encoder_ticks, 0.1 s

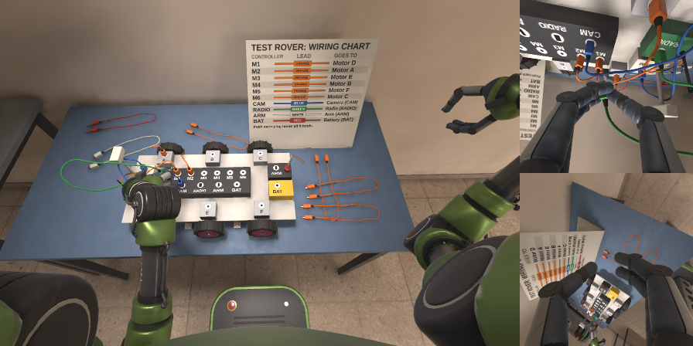R joints 50 31 109 66 -100 142, 529 -503 1167, 39 24 -89, -80 -40 -45, 24, tips 0 -22 145, 12 20 147, -12 20 146. L joints -4 -20 139 -45 -82 -74, 464 280 1011, 72 3 -70, -6 100 -2, 0, tips 0 9 144, 12 1 143, -12 -14 148. Torso joints 658. Base. Head -1 60. Camera 99 -3 1647, 50 -1 -87, -3 -100 0
2616,2396,3293,2802,908,3668,24,0,-22,145,12,20,147,-12,20,146,2000,1825,3627,1538,1114,1209,0,0,9,144,12,1,143,-12,-14,148,658,0,0,2048,2031,2731

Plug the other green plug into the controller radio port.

2616,2397,3293,2801,908,3668,24,0,-21,145,12,20,147,-12,20,146,1938,1793,3633,1519,1225,1067,0,0,0,140,12,1,143,-12,1,142,658,0,0,2048,2031,2731
